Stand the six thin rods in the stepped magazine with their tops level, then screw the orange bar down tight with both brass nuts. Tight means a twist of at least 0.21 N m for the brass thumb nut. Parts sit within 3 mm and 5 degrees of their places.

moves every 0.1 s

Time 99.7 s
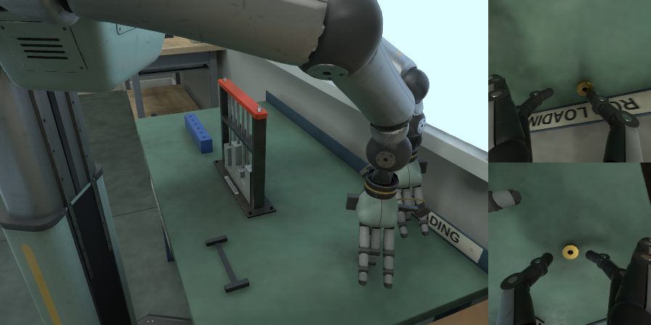C530 R568635388500600500484500401052t500464645i523601631m500533646r477603629e525517345 L598635423514599499502500600052t500536645i523401632m500467647r477402633e541520462

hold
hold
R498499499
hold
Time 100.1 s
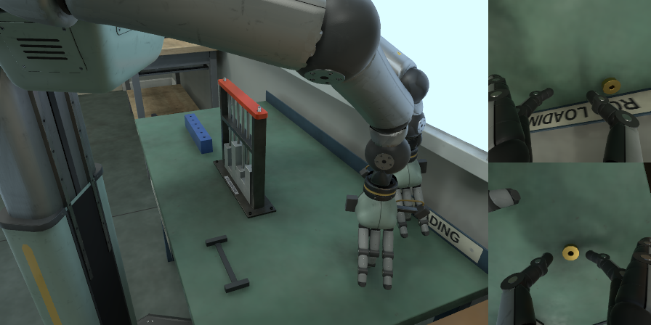C530 R568635388500600500483500401052t500464645i523601631m500533646r477603629e525518345 L598635423514599499502500600052t500536645i523401632m500467647r477402633e541520462

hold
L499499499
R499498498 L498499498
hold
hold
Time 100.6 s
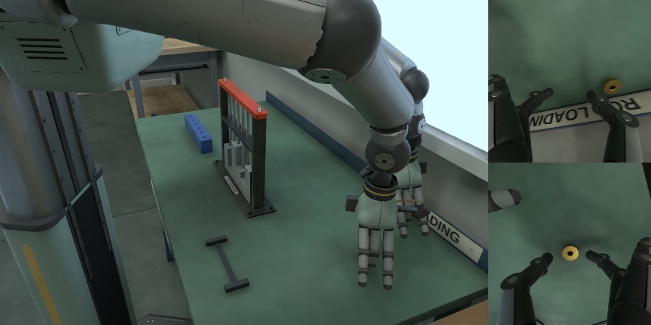C530 R568635387500600500483500401052t500464645i523601631m500533646r477603629e525518345 L598635422514599499502500600052t500536645i523401632m500467647r477402633e541520462

L499498500
hold
L497496503500499500500
L494492509500496499500
L493490517500493498500
